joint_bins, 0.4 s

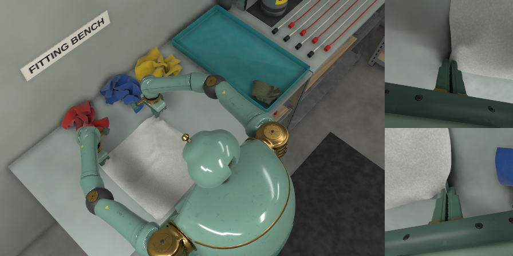R joints 93 17 -109 49 126 -84 -34, 636 -156 783, -7 0 -100, 100 -1 -7, 2. L joints 82 12 -80 46 106 -103 -24, 634 166 779, -8 0 -100, -100 0 8, 2. Torso joints 262. Base. Camera -127 427 2330, 34 -36 -87, -73 -69 1

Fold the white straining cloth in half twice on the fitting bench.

128 129 128 129 126 130 127 0 128 130 127 133 126 130 130 1 128 128 128 128
